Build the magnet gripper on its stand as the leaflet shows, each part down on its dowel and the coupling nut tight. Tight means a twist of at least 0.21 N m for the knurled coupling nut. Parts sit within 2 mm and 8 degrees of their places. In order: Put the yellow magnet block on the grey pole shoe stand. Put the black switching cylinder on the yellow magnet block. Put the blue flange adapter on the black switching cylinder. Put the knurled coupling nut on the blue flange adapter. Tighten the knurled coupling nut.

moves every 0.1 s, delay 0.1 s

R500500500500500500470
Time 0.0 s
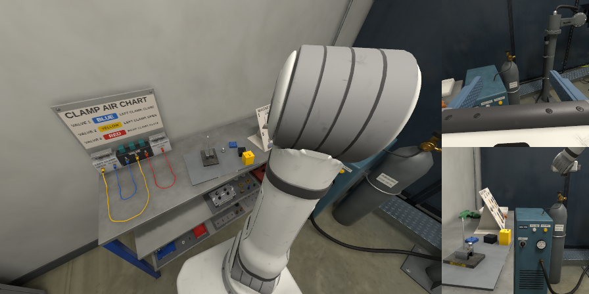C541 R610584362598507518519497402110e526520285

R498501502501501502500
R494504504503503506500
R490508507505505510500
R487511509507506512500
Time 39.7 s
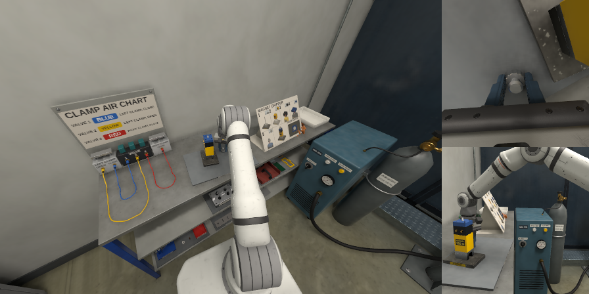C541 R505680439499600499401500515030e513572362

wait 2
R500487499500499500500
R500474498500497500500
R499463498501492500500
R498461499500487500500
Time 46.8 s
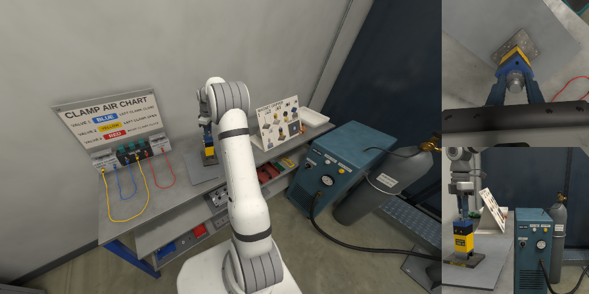C541 R484634425501600499473500404030e505545340

R499501499500447500500
R500502499500447500500
R500503499499446500500
R500504500499446500500
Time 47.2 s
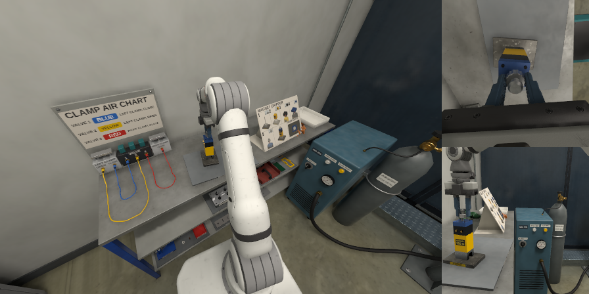C541 R483634425501600500548500413030e505545339

R500504500499450500500
R500504500500468500500
hold
hold
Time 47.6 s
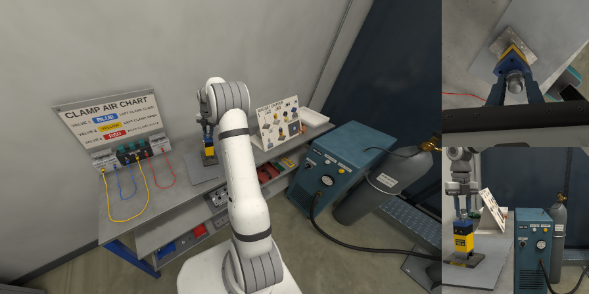C541 R483634426501600500592499462030e505545340

R499504499499500500500
hold
hold
R499501500
R499498501
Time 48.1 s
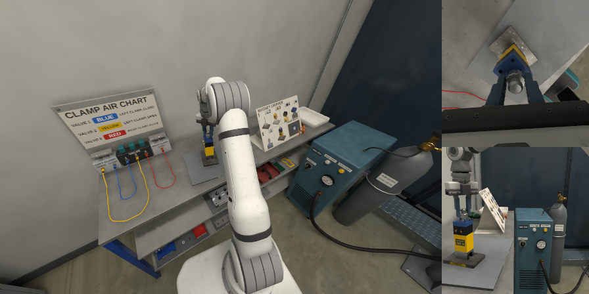C541 R483634426501600500593499463030e505545339

R499497502
R499497502
hold
hold
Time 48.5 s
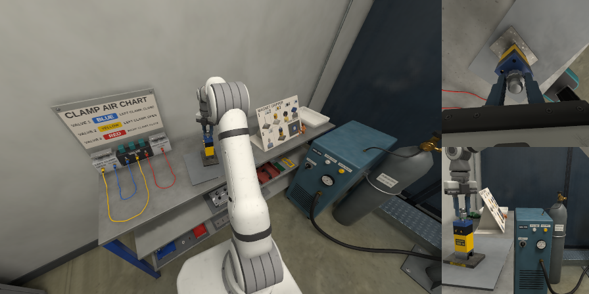C541 R482634426501600500593499463030e505545340

hold
R499500500
R498501500
R498501500500500501500
R499501500
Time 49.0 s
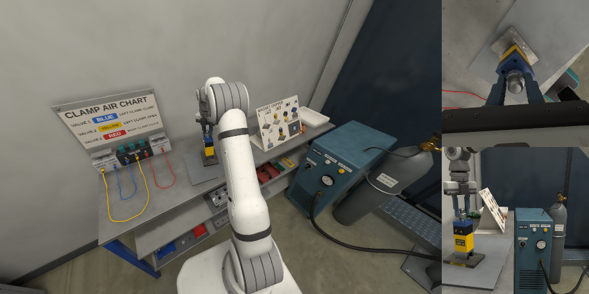C541 R482634426501600500593499463030e504546340

hold
R501501499
R502501500
hold
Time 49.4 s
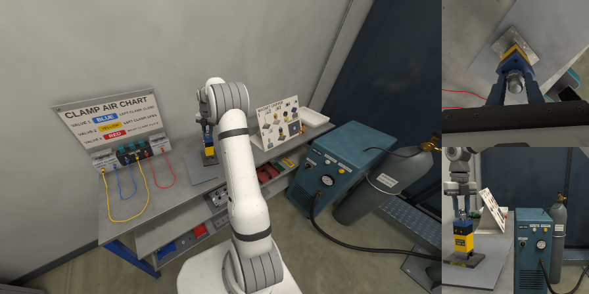C541 R482635426500600500593500463030e504546340

R500501500
R500502500
hold
hold
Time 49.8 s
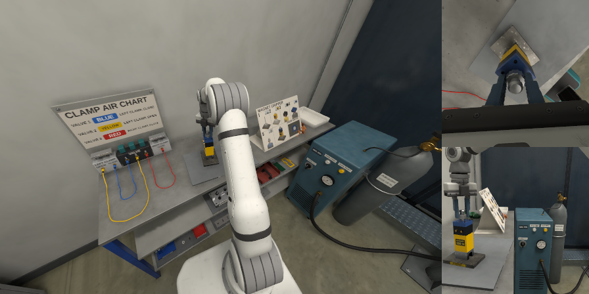C541 R482635426500600500593500463030e504546340

hold
R500501500
R500502500
R501503500
R501502501500504500500
R501501501500523499500
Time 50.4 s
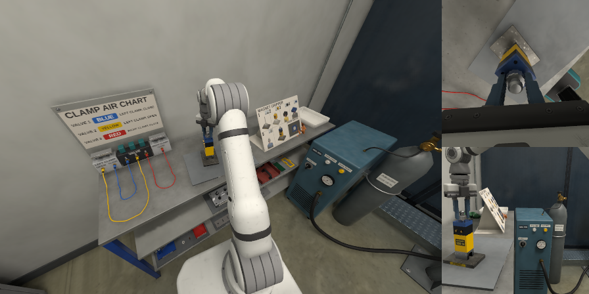C541 R482636426500600499593500463030e504546341

R501501501500544500500
R501501501500554500500
R501501500500556499500
R501501500500557499500
